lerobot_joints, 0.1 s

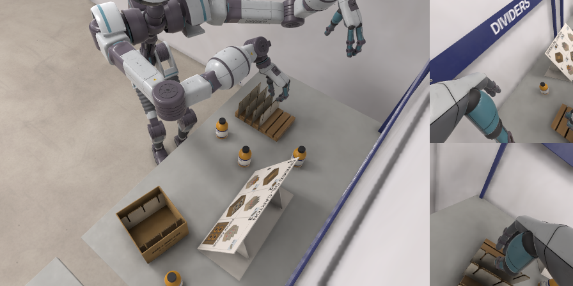R joints 120 -7 -89 101 49 -87 85, 554 389 158, 4 3 -100, 91 41 5, 15, tips 21 40 153, 33 76 155, 9 76 154. L joints 90 70 -9 100 73 -106 13, 633 576 440, 0 0 -100, -100 0 0, 119, tips 21 14 152, 30 -130 154, 6 -130 154. Torso joints 373. Base. Camera 1317 -330 1213, -51 27 -82, 46 89 1
{"right_j1.pos": 120.2, "right_j2.pos": -7.4, "right_j3.pos": -89.1, "right_j4.pos": 101.0, "right_j5.pos": 49.1, "right_j6.pos": -87.0, "right_j7.pos": 85.1, "right_grip.pos": 13, "right_thumb_x.pos": 21.4, "right_thumb_y.pos": 40.2, "right_thumb_z.pos": 152.7, "right_index_x.pos": 33.5, "right_index_y.pos": 75.9, "right_index_z.pos": 154.5, "right_middle_x.pos": 9.0, "right_middle_y.pos": 75.9, "right_middle_z.pos": 153.9, "left_j1.pos": 89.9, "left_j2.pos": 69.8, "left_j3.pos": -8.7, "left_j4.pos": 100.0, "left_j5.pos": 73.2, "left_j6.pos": -106.3, "left_j7.pos": 12.9, "left_grip.pos": 100, "left_thumb_x.pos": 21.4, "left_thumb_y.pos": 13.5, "left_thumb_z.pos": 151.9, "left_index_x.pos": 29.9, "left_index_y.pos": -129.6, "left_index_z.pos": 153.6, "left_middle_x.pos": 5.8, "left_middle_y.pos": -130.1, "left_middle_z.pos": 154.5, "t1.pos": 373.2, "forward.pos": 0.0, "left.pos": 0.0, "turn_left.pos": 0.0}

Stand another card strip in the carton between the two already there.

{"right_j1.pos": 119.9, "right_j2.pos": -7.4, "right_j3.pos": -89.3, "right_j4.pos": 100.9, "right_j5.pos": 48.8, "right_j6.pos": -86.8, "right_j7.pos": 85.1, "right_grip.pos": 13, "right_thumb_x.pos": 21.5, "right_thumb_y.pos": 39.5, "right_thumb_z.pos": 152.7, "right_index_x.pos": 33.4, "right_index_y.pos": 75.9, "right_index_z.pos": 154.5, "right_middle_x.pos": 8.9, "right_middle_y.pos": 75.3, "right_middle_z.pos": 153.9, "left_j1.pos": 89.9, "left_j2.pos": 69.8, "left_j3.pos": -8.6, "left_j4.pos": 100.0, "left_j5.pos": 73.2, "left_j6.pos": -106.3, "left_j7.pos": 12.9, "left_grip.pos": 100, "left_thumb_x.pos": 21.4, "left_thumb_y.pos": 13.5, "left_thumb_z.pos": 151.9, "left_index_x.pos": 29.9, "left_index_y.pos": -129.6, "left_index_z.pos": 153.6, "left_middle_x.pos": 5.8, "left_middle_y.pos": -130.1, "left_middle_z.pos": 154.5, "t1.pos": 373.1, "forward.pos": 0.0, "left.pos": 0.0, "turn_left.pos": 0.0}
